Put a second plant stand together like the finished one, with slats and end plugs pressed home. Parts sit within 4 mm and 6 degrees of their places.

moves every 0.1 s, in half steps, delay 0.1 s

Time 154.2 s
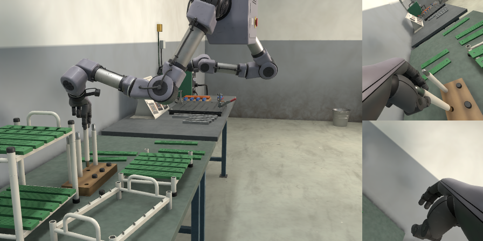C513 R478553735437578508422437499043t515518624i523576625m505576625r489540566l473538559e607538719 L406585609498600502506503400011t515467624i522441625m505441625r489460559l473462553e485545573

hold
L500498500r500499499l500499499
R500490500e500490500 L500490500e501492498
R500476500e500476500 L500474500e501476498
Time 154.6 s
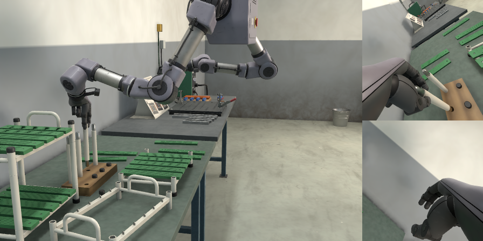C513 R478553735437578508422437499043t515518624i523576625m505576625r489540566l473538559e607537719 L406585609498600503506503400011t515467624i522441625m505441625r488459557l473461552e484545573

R500458500e501460503 L500458500i499509497r500499499l500499499e501462498
R500450500e500454506 L500450500e501456498
R500448500e500452506 L500448500e499454497
R500452500e501456504 L500452500e501456498
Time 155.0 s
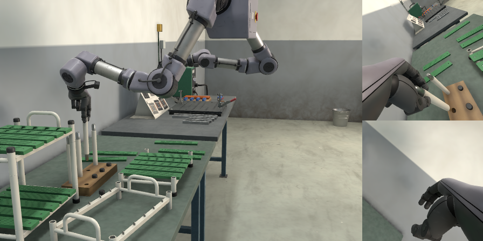C513 R478544735437578508422437499043t515518624i523576625m505576625r489540566l473538559e607528720 L406576609498600503506503400011t515467624i521441625m505441625r488457556l472460551e484536572

R500458500e500458500 L500458500e501458498
R500462500e501460498 L500460500e500458500
R500470500e499462491 L500468500e502460501
R500482500e499474491 L500482500e501470503
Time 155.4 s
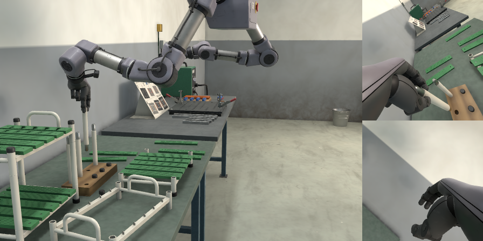C513 R478535735437578508422437499043t515518624i523576625m505576625r489540566l473538559e607519720 L406566609498600503506503400011t515467624i521441625m505441625r488457556l472460551e484527572

hold
L500500500
hold
hold
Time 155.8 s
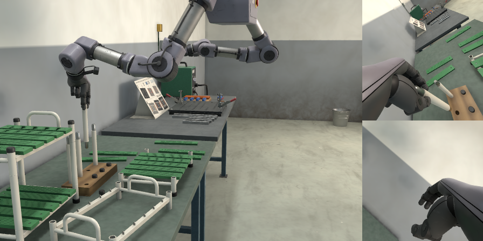C513 R478534735437578508422437499043t515518624i523576625m505576625r489540566l473538559e607518719 L406565609498600503506503400011t515467624i521441625m505441625r488457556l472460551e484526573

hold
B493499507
B480498522
B468496537
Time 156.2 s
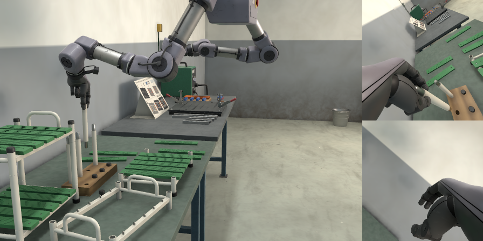C513 R478533734437577507422437498043t515518624i523576625m505576625r489540566l473538559e608518720 L408565607498600503507503400011t515467624i521441625m505441625r488457556l472460551e490526570

B463495543
B469496536
B483498519
hold
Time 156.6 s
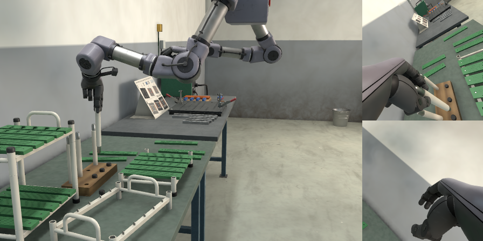C513 R483534723437578500423438490043t515518624i523576625m505576625r489540566l473538559e612518723 L427566589498600502518503402011t515467624i521441625m505441625r488457556l472460551e509526562

hold
hold
hold
hold
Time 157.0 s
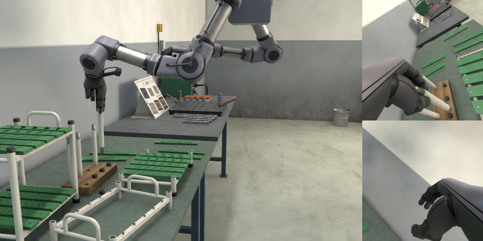C513 R482534724437578500423437490043t515518624i523576625m505576625r489540566l473538559e612518723 L426565589498600502518503402011t515467624i521441625m505441625r488457556l472460551e508526563

L529506488500488500500
L562512478500476500500
L588520470500468500500
L595520468500462500500t500484494i499510496m500507497
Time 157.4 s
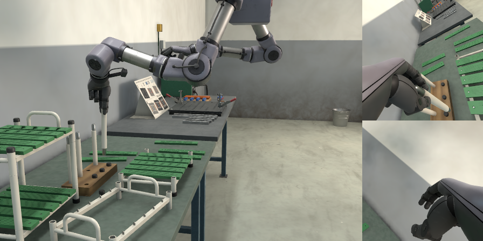C513 R482534724437578500423437490043t515518624i523576625m505576625r489540566l473538559e612518723 L435567586498600502529502404011t515467624i521441625m505441625r488457556l472460551e523529555

L598520465500460500500
L597520467500462500500
L597518467501462498500
L597520467501462498500t503483495i499508497
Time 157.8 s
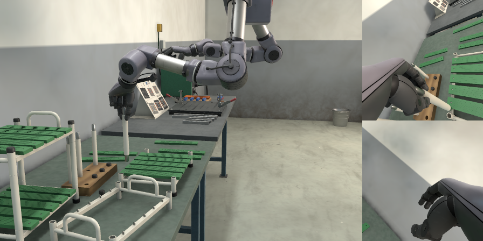C513 R482534724437578500423437490043t515518624i523576625m505576625r489540566l473538559e612518723 L455571579497600500555502416011t513467623i521442625m505441625r488457556l472460551e550525540

L600520465500462500500
L599520467500462500500
L599520467500462500500
L593520467500462500500
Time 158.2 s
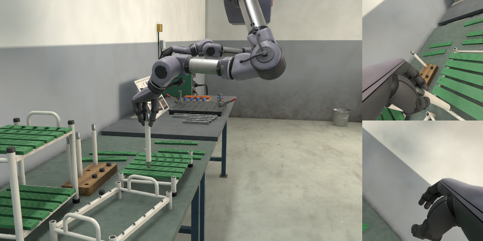C513 R482534723437578500423437490043t515518624i523576625m505576625r489540566l473538559e612518723 L476575572498600500576502435011t513467624i521442625m505441625r488457556l472460551e574514531

L585518471500466500500
L571514475500472500500
L540508486t504483494
L515502494500494500500
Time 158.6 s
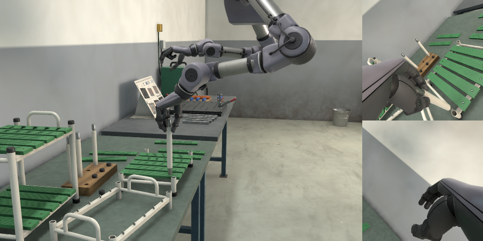C513 R482534724437578500423437490043t515518624i523576625m505576625r489540566l473538559e612518723 L493579566498600499589502454011t513467624i521442625m505441625r488457556l472460551e589505532

L498500499
hold
hold
L501504503498502499500
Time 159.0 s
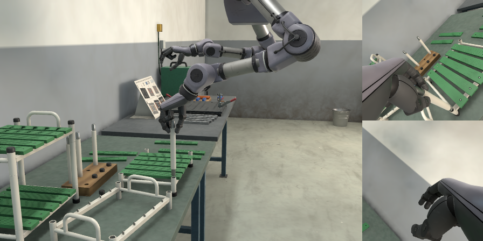C513 R482534724437578500423437490043t515518624i523576625m505576625r489540566l473538559e612518723 L493579566497600499589502455011t515467624i521441625m505441625r488457556l472460551e589505532

L501508504
L501512504498500499500
L500512500
L500512500
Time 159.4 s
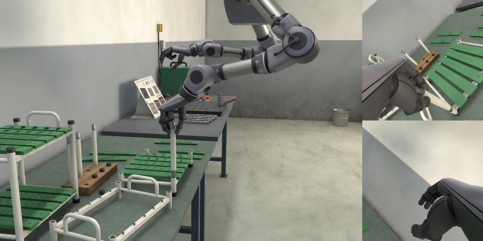C513 R482534724437578500423437490043t515518624i523576625m505576625r489540566l473538559e612518723 L494581567498600498589501455011t515467624i521441625m505441625r488457556l472460551e590508535

L500512500
hold
hold
hold
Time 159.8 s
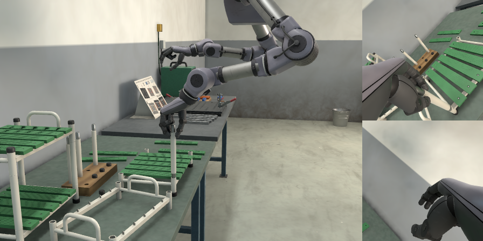C513 R482534724437578500423437490043t515518624i523576625m505576625r489540566l473538559e612518723 L494583567498600498589501455011t515467624i521441625m505441625r488457556l472460551e590509537

hold
L500510500
L500520500t502488496i499507498m500506497
L500524500t501496499i500502499m500502499
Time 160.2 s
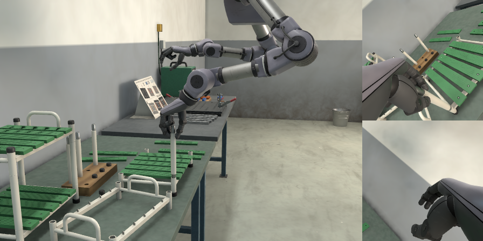C513 R482534724437578500423437490043t515518624i523576625m505576625r489540566l473538559e612518723 L494585567498600498589501455011t515467624i521441625m505441625r488457556l472460551e590510538

L500520500t500501500i500499500m500499500
L498512499
Li500499500m500499500
L500502500t500501500i500499500m500499500
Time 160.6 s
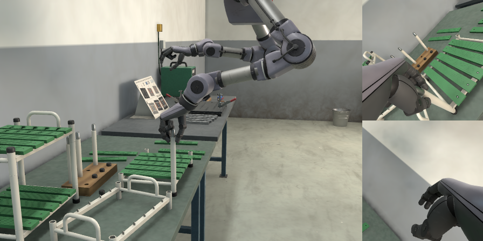C513 R482534724437578500423437490043t515518624i523576625m505576625r489540566l473538559e612518723 L493588567498600498589501455015t515469624i522439625m505439625r488457556l472460551e590512540

L502498501t500503500i500497500m500497500
L502476501t500504500i500496500m500496500
L500450500t500501500i500498500m500498500r500501502l500501501
L500428500t500503500i500496500m500496500r500502504l500501504
L496420501t500503500i500495500m500496500r500502506l501502505
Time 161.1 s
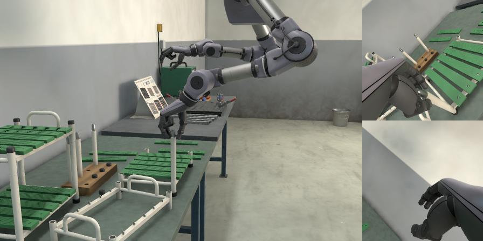C513 R482534724437578500423437490043t515518624i523576625m505576625r489540566l473538559e612518723 L494581567498600498589501455022t515472624i522436625m505435625r488458557l472461552e590507534

L470432503500494500500r500501506l500502505
L439454505500490500500r500500505l500501504
L413480509500486500500r500500504l500500503
L398504509500484500500
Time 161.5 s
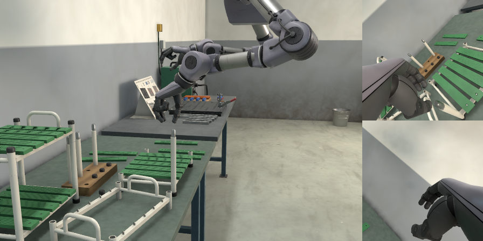C513 R482534724437578500423437490043t515518624i523576625m505576625r489540566l473538559e612518723 L485568567498600498591501459029t514475624i522431625m505432625r489460564l473463558e581510530

L395516512502484501500l500500501
L395516512499484502500
L396516510499484502500
L393516511499482502500
